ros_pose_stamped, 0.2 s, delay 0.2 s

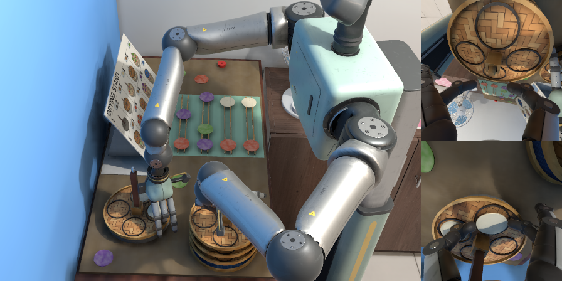R 525 -4 58, 6 2 -100, -26 97 0, 54, tips 0 -37 134, 23 82 143, 0 35 136, -23 82 143. L 346 104 186, -26 -45 -86, 95 -26 -15, 49, tips 0 35 130, 23 -103 129, 0 -32 132, -23 -103 129. Camera 559 983 1332, -13 -69 -71, -99 16 2
right_pose: {position: {x: 0.5249, y: -0.0043, z: 0.0581}, orientation: {x: -0.132, y: 0.991, z: 0.004, w: 0.033}}
right_gripper: {position: 0.0539}
right_thumb: {thumb_x: 0.0000, thumb_y: -0.0365, thumb_z: 0.1340}
right_index: {index_x: 0.0230, index_y: 0.0820, index_z: 0.1430}
right_middle: {middle_x: 0.0000, middle_y: 0.0351, middle_z: 0.1358}
right_ring: {ring_x: -0.0230, ring_y: 0.0821, ring_z: 0.1433}
left_pose: {position: {x: 0.3456, y: 0.1043, z: 0.1858}, orientation: {x: 0.754, y: 0.600, z: -0.250, w: 0.097}}
left_gripper: {position: 0.0494}
left_thumb: {thumb_x: 0.0000, thumb_y: 0.0347, thumb_z: 0.1305}
left_index: {index_x: 0.0230, index_y: -0.1027, index_z: 0.1289}
left_middle: {middle_x: 0.0000, middle_y: -0.0324, middle_z: 0.1319}
left_ring: {ring_x: -0.0230, ring_y: -0.1025, ring_z: 0.1293}

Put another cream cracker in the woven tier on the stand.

right_pose: {position: {x: 0.5124, y: -0.0501, z: 0.0842}, orientation: {x: -0.113, y: 0.993, z: 0.004, w: 0.028}}
right_gripper: {position: 0.0560}
right_thumb: {thumb_x: 0.0000, thumb_y: -0.0378, thumb_z: 0.1357}
right_index: {index_x: 0.0230, index_y: 0.0958, index_z: 0.1344}
right_middle: {middle_x: 0.0000, middle_y: 0.0358, middle_z: 0.1372}
right_ring: {ring_x: -0.0230, ring_y: 0.0950, ring_z: 0.1351}
left_gripper: {position: 0.0499}
left_thumb: {thumb_x: 0.0000, thumb_y: 0.0350, thumb_z: 0.1305}
left_index: {index_x: 0.0230, index_y: -0.1031, index_z: 0.1288}
left_middle: {middle_x: 0.0000, middle_y: -0.0327, middle_z: 0.1320}
left_ring: {ring_x: -0.0230, ring_y: -0.1029, ring_z: 0.1291}
